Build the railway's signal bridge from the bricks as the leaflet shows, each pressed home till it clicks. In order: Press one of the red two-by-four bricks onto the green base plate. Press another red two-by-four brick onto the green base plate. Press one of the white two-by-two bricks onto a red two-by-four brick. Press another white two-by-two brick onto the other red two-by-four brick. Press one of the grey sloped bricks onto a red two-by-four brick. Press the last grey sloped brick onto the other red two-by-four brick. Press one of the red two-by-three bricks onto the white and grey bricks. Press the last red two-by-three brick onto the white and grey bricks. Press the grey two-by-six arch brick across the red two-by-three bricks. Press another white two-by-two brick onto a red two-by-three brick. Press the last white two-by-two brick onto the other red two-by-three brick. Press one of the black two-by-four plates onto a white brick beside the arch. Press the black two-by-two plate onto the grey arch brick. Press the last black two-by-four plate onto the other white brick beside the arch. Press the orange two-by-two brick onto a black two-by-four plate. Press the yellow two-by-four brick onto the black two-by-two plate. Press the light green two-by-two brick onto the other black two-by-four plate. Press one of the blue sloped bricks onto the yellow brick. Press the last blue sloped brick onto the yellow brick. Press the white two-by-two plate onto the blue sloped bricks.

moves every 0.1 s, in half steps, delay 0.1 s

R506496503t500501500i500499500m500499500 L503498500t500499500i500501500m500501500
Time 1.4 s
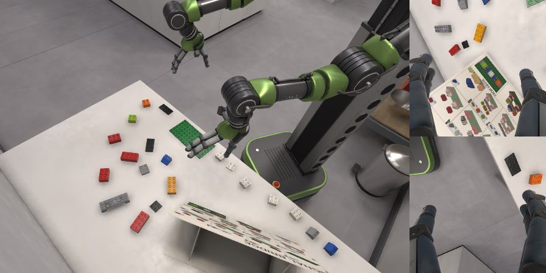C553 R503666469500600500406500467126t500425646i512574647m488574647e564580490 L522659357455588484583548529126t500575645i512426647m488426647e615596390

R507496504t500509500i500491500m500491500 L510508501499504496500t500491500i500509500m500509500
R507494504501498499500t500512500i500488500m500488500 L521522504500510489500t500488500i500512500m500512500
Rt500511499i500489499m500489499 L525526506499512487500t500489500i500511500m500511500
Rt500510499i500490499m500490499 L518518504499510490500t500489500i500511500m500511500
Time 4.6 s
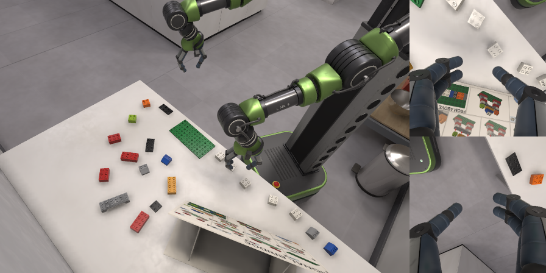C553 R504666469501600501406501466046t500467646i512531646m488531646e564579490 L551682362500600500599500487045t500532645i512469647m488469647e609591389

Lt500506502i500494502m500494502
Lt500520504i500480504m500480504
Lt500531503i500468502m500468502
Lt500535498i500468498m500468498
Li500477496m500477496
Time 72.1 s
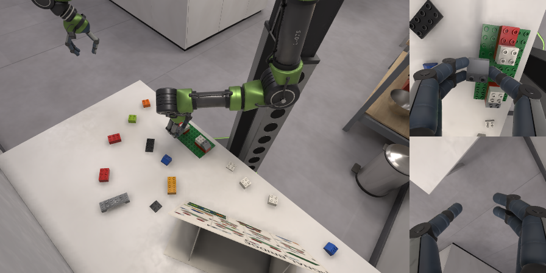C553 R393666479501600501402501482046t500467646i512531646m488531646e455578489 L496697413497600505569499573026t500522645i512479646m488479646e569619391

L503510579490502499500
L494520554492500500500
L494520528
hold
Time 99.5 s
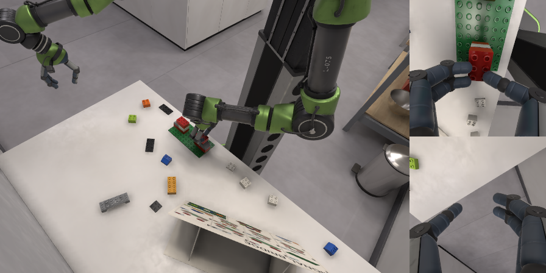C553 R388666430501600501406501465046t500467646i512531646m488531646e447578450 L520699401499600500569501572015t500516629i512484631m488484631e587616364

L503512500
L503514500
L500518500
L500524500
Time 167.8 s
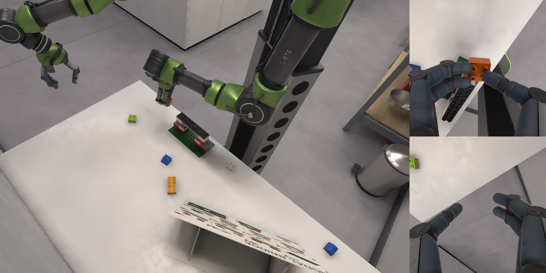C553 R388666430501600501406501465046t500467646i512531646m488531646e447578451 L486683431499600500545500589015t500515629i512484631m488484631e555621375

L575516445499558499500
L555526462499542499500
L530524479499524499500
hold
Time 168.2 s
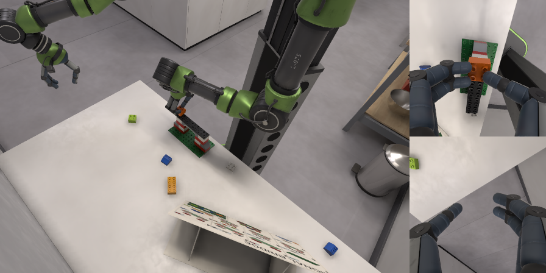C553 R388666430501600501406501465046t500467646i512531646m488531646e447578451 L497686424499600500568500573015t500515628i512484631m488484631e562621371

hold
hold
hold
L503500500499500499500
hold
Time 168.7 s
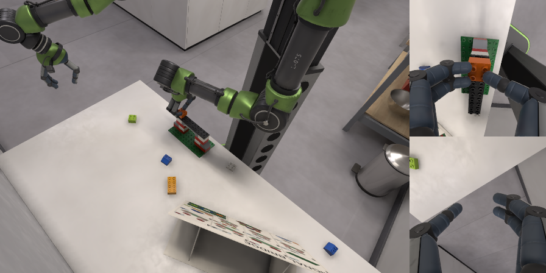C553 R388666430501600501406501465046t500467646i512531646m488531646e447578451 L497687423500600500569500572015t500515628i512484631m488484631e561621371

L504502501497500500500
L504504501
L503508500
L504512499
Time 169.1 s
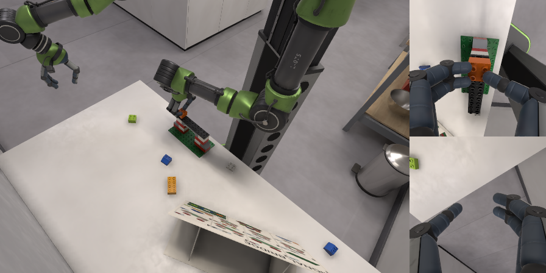C553 R388666430501600501406501465046t500467646i512531646m488531646e447578451 L497687423500600498569501572015t500515628i512484631m488484631e561621372

L503514500
L503516500
L503520500
L504522499
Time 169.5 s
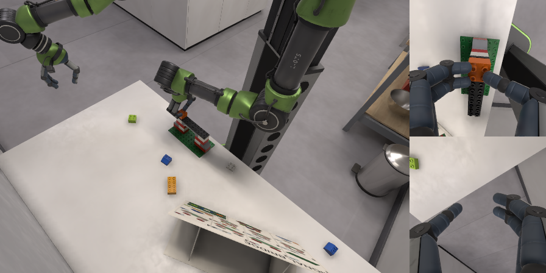C553 R388666430501600501406501465046t500467646i512531646m488531646e447578451 L497689423500600498569501572015t500515628i512483631m488484630e561621372

hold
hold
L501516499
hold
hold
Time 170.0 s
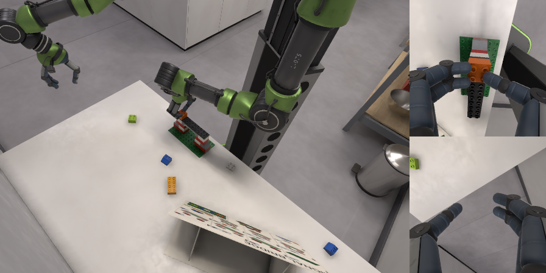C553 R388666430501600501406501465046t500467646i512531646m488531646e447578450 L497690423500600499569501572015t500516627i512483630m488483629e561621372

L501508499t500493498i500507498m500506499
L501502499t500498500i500502500m500502500
L501498499t500501500i500499500m500499500
L503496500t500502500i500497500m500497500
L503492500500500500500t500504500i500496500m500496500
L504486499t500505500i500495500m500495500
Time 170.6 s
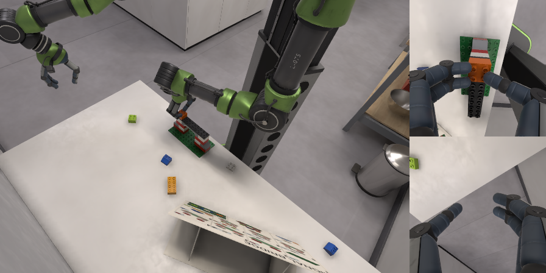C553 R388666430501600501406501465046t500467646i512531646m488531646e447578451 L497689423500600498569501572018t500517627i512482630m488482629e561621372

L504474493t500512501i500489500m500489500
L503462483500498500500t500511502m500490501
L503464452500496500500
L501476422501494501500t500504501i500496500m500496501
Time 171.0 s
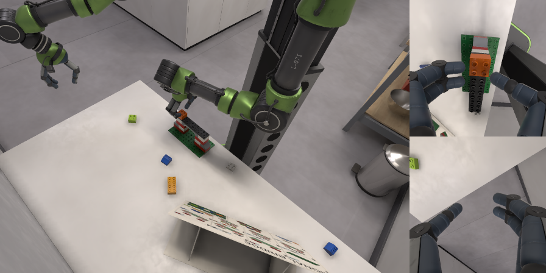C553 R388666430501600501406501465046t500467646i512531646m488531646e447578451 L497685421500600499569501572040t500528629i512472630m488472630e563621371

L504494400501492501500
L504504397501492501500
L504510411500494500500t500501500
L503510435500496500500
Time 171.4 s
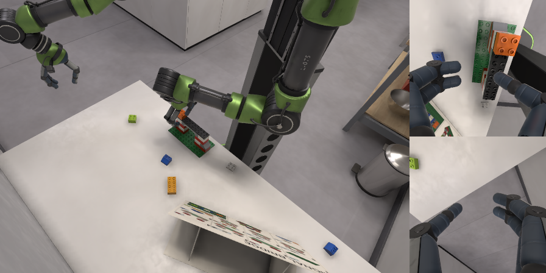C553 R388666430501600501406501465046t500467646i512531646m488531646e447578451 L497683405499600500566500576044t500531629i512470630m488470631e570620370

L503508463
L501504484
hold
hold
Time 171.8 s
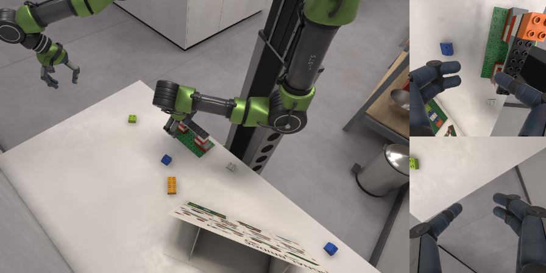C553 R388666430501600501406501465046t500467646i512531646m488531646e447578451 L498685399500600501565500576045t500531629i512469630m488470631e571620371

hold
B499500500
B492495500
B480487499
B466479499
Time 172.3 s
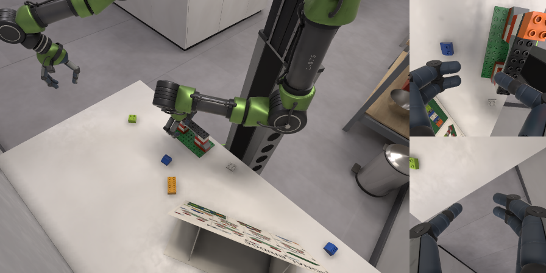C553 R389666431501600501406502465046t500467646i512531646m488531646e450579454 L499685400500600501565500576045t500531629i512469630m488470631e574620374

B457475499
B454472499
B458474499
L497502497500498500500 B467480499
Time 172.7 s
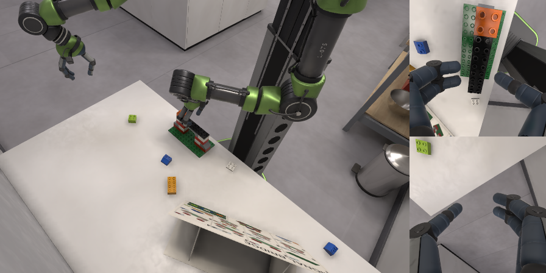C553 R403665449501600500406501466046t500467646i512531646m488531646e464579471 L513684417499600500565501576045t500531629i512469630m488470631e588620390

B480488499
hold
hold
hold
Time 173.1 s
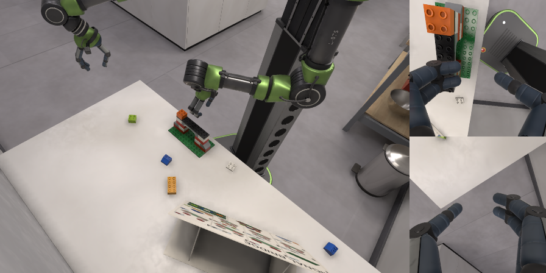C553 R409665456501600500406501466046t500467646i512531646m488531646e467578475 L518685424499600500564501576045t500531629i512469630m488470631e591620395

hold
L508496506
hold
hold
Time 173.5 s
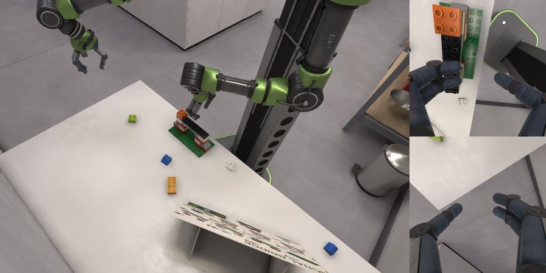C553 R407666455501600501406501466046t500467646i512531646m488531646e467579475 L517685423499600500564500576045t500531629i512469630m488470631e591620395

hold
hold
hold
hold
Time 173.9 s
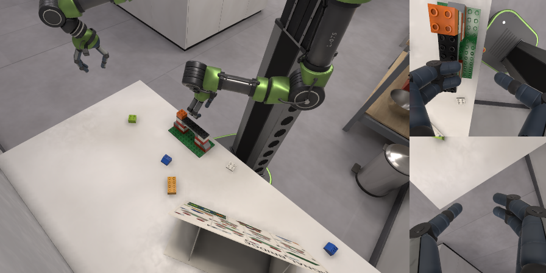C553 R408666456501600501406501466046t500467646i512531646m488531646e467578475 L517685423499600500564500576045t500531629i512469630m488470631e591620395

hold
L483502486501504507500
L459504468500508514500
L431510436499514521500
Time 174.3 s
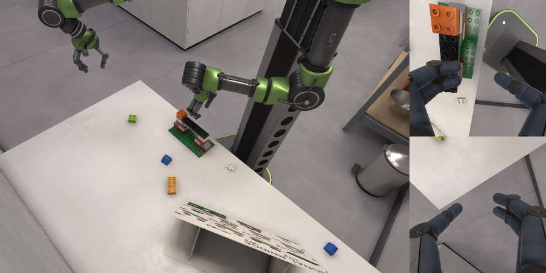C553 R408666456501600501406501466046t500467646i512531646m488531646e467578475 L516685422498600501565501576045t500531629i512469630m488470631e590620395

L416512414496518524500
L415514395492524525500
L418516387487528524500
L428518380484532518500
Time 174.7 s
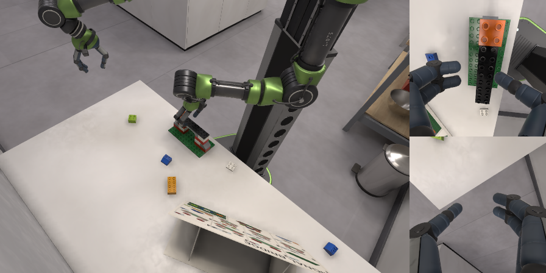C553 R408666455501600501406501466046t500467646i512531646m488531646e467578475 L501687407484599500573512568045t500531629i512469630m488470631e582621397

L435518376483536514500
L446520373480540509500
L455522370480542503500
L467526369482546496500
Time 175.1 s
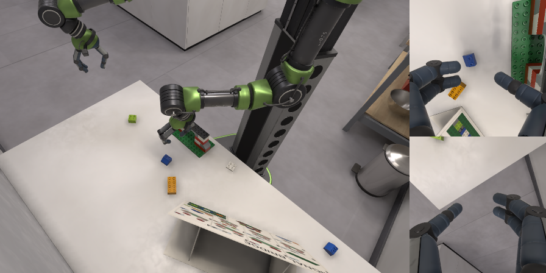C553 R408666455501600501406501466046t500467646i512531646m488531646e467579475 L489691386475597495584524549045t500531629i512469630m488470631e571621396

L479530371486546489500
L496538380490546482500
L508544393494542475500
L524548419500534469500
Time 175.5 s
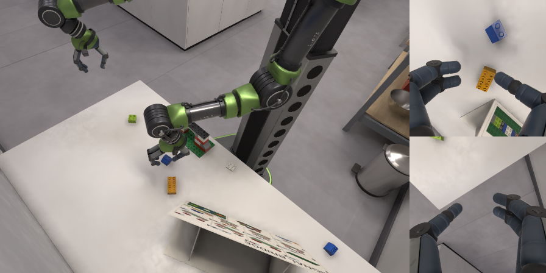C553 R407666455501600501406501466046t500467646i512531646m488531646e467579476 L486697364481598495595520523045t500531629i512469630m488470631e558619390

L534548446504524467500
L535544473504514473500
L525538489504506482500
L516524499
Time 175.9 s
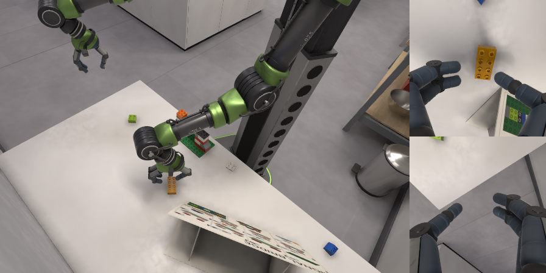C553 R407666455501600501406501466046t500467646i512531646m488531646e467579476 L491705354497600499600503509045t500531629i512469630m488470631e548615384

hold
hold
hold
hold
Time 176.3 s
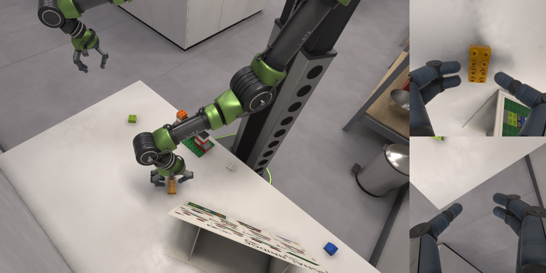C553 R408666455501600501406501466046t500467646i512531646m488531646e467579476 L492708354500600500600500509045t500531629i512469630m488470631e547615384

hold
hold
L500498503
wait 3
L501506499t500496500i500504500m500504500
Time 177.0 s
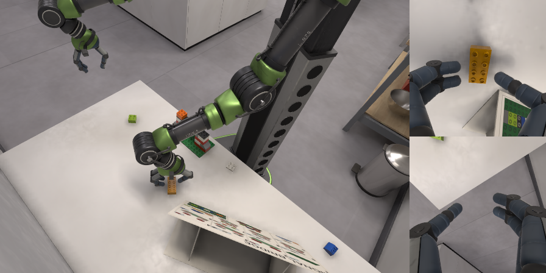C553 R408666455501600501406501466046t500467646i512531646m488531646e467579476 L492708355500600500600500509045t500531629i512469630m488470631e547615384

L501512499t500488500i500512500m500512500
L501514499m500512500
L501512501t500499500i500501500m500501500
L501510501t500496498i500503499m500503499
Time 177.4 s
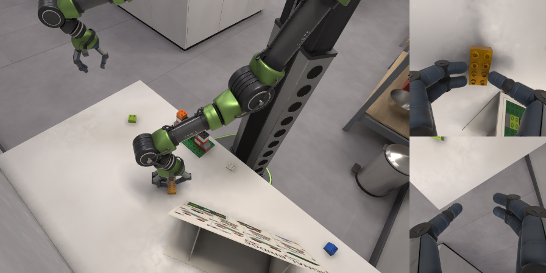C553 R408666455501600501406501466046t500467646i512531646m488531646e467579476 L492710354500600500600500509026t500522629i512479630m488479631e546614383

L501508501t500499500i500501500m500501500
L501508501t500494498i500505499m500505498
L501510501t500493497i500506498m500506498
Lt500499501i500502501m500502501
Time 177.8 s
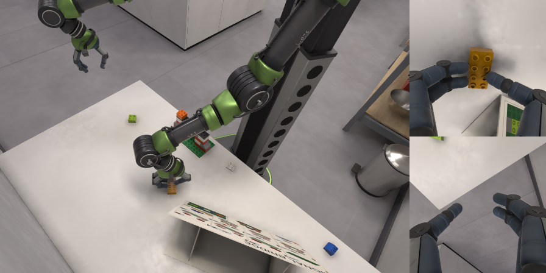C553 R408666455501600501406501466046t500467646i512531646m488531646e467579476 L492712355500600500600500509018t500517627i512482629m488483629e544614383

Lt500500501i500501501m500501501
L503500500t500503503m500499502
Lt500503503i500500501
hold
Lt500499502i500504500m500504500
Lt500497502i500505500m500505500
Lt500501501i500505500m500505500
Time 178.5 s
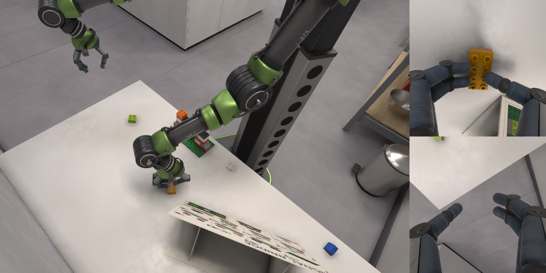C553 R408666456501600501406501466046t500467646i512531646m488531646e467579476 L492712355500600500600500509015t500516628i512484631m488484631e544613382

Lt500498499i500502498m500502498
L503504500i500502498
L500488500500500503500
L493468499499504507500t500497499m500502499
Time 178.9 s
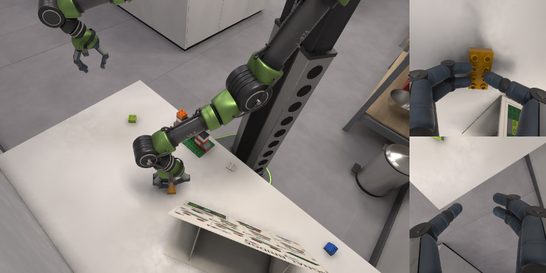C553 R408666456501600501406501466046t500467646i512531646m488531646e467579475 L492712355500600500600500509015t500516628i512484631m488485630e544614383

L489444503496518510500t500496498i500503498m500503499
L487426513494536511500i500504498
L492420528494554508500t500495498
L499422544496568507500t500494497m500504499
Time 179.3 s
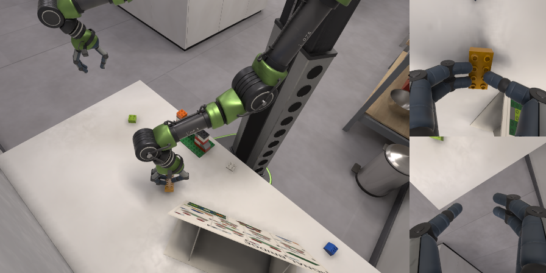C553 R407666455501600501406501466046t500467646i512531646m488531646e467579476 L490702355494600498600506496015t500516629i512485630m488485630e553617388

L510430558494580503500i500505498
L518438569494586500500t500493496m500505498
L528444576496588496500
L535448583496588493500t500492496i500507497m500506498
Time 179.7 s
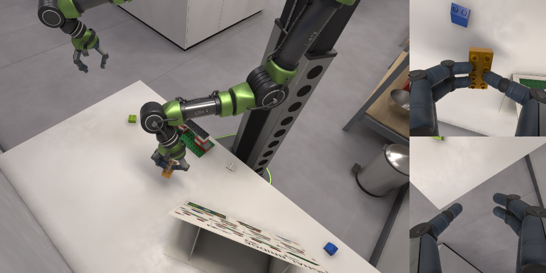C553 R408666455501600501406501466046t500467646i512531646m488531646e467579475 L491690365492600499587506451015t500516629i512484631m488485631e565620394

L543454588497590492500
L545460590499592490500t500491495m500507497
L545468590499594490500
L543472590499594493500
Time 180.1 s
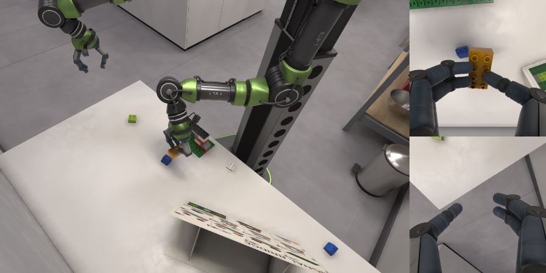C553 R408666456501600501406501466046t500467646i512531646m488531646e467578475 L498683380497600500550502413015t500516629i512484631m488485631e579621397

L538478589499594496500
L534482588500596497500
L530490586501596499500
L528494585501596499500
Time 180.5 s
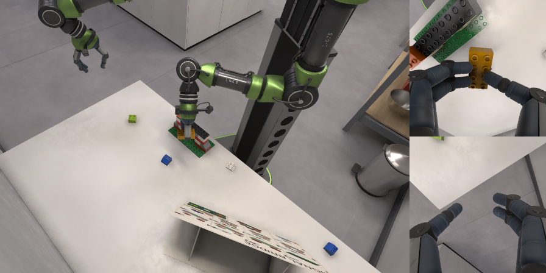C553 R408666456501600501406501466046t500467646i512531646m488531646e467578475 L504679396500600500495500400015t500516629i512484631m488485631e591620394

L526502579501592501500
L523508571501584501500
L518518555501568501500
L514522540503550500500
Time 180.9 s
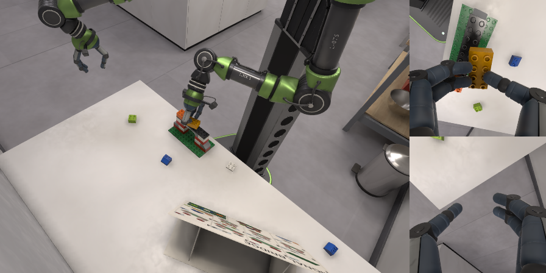C553 R408666456501600501406501466046t500467646i512531646m488531646e467578475 L508679409500600499444499417015t500516629i512484631m488485631e597619388

L509518523503528500500
L506510511
hold
hold
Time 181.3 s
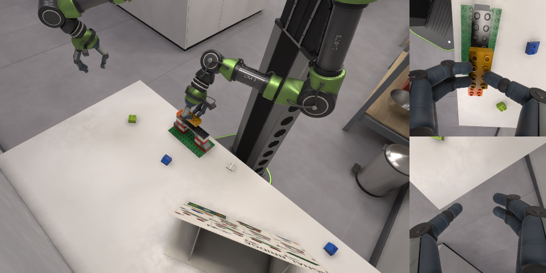C553 R408666455501600501406501466046t500467646i512531646m488531646e467578475 L509682413500600500431500428015t500516629i512484631m488485631e598618387

hold
L503512500503500503500
L504526501503502506500
L506532500
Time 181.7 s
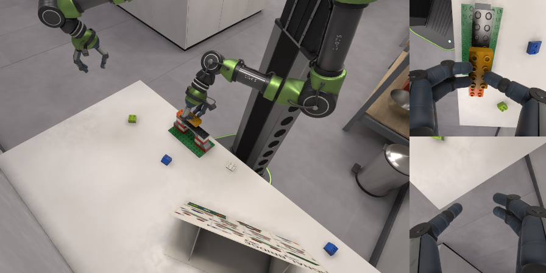C553 R408666456501600501406501466046t500467646i512531646m488531646e467578475 L509684413499600501431500428015t500516629i512484631m488485631e599618386

L503526500
L501518501
L500516500
L501516501
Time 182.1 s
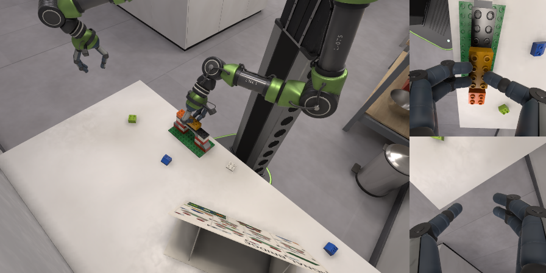C553 R408666455501600501406501466046t500467646i512531646m488531646e467578475 L510688413498600502430500428015t500516629i512484631m488485631e599618386

L503520500
L503528500
L503532500
L503530500
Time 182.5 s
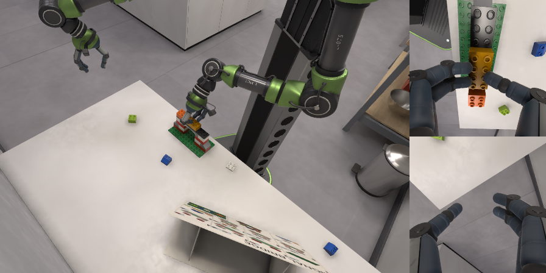C553 R408665456501600501406501466046t500467646i512531646m488531646e467578475 L509690413497600501430499428015t500516627i512484630m488484630e599618386

hold
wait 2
L503512500t500496499i500504499m500504499
L503502500t500500501i500501500m500501500
L503498500t500502500i500499500m500499500
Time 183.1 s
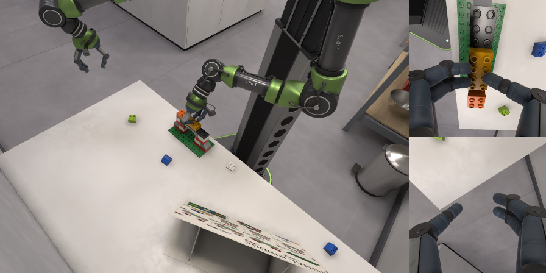C553 R408666456501600501406501466046t500467646i512531646m488531646e467578475 L509690413497600501430499428015t500516627i512484629m488484629e599618387

L503494500t500503500i500497500m500497500
L504492501t500505500i500496500m500496500
L501486501t500509501i500491501m500490501
L492472506500506500500t500511502i500489501m500488501
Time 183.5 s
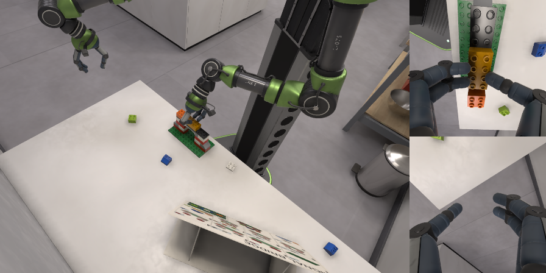C553 R407666456501600501406501466046t500467646i512531646m488531646e467578475 L509689413498600502430500428022t500520627i512481629m488481629e599618386

L472460509500512500500t500509502i500490501
L435462520500526500500
L398476528499536499500t500503501
L373496537499542499500
